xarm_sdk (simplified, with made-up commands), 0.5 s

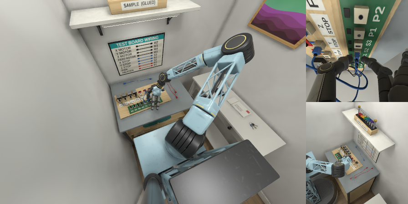R 539 6 68, -2 55 -83, -100 -3 0, 23, tips 0 -24 176, 30 125 157, 0 22 178, -30 124 157. Base. Camera 5 177 899, 50 -20 -84, -37 -93 0
arm.set_servo_cartesian([538.7, 6.1, 68.3, 180.0, 33.4, -88.3])
arm.set_gripper_position(127)
arm.move_thumb(0.0, -24.1, 176.0)
arm.move_index(30.3, 124.6, 156.9)
arm.move_middle(0.0, 21.9, 178.1)
arm.move_ring(-30.3, 124.2, 157.1)
base.move(0.0, 0.0, 0.0)

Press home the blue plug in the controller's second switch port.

arm.set_servo_cartesian([538.5, 9.1, 62.3, 180.0, 33.3, -88.3])
arm.set_gripper_position(95)
arm.move_thumb(0.0, -20.3, 176.0)
arm.move_index(30.3, 124.1, 156.7)
arm.move_middle(0.0, 18.4, 178.1)
arm.move_ring(-30.3, 124.2, 157.0)
base.move(0.1, -0.1, 0.0)
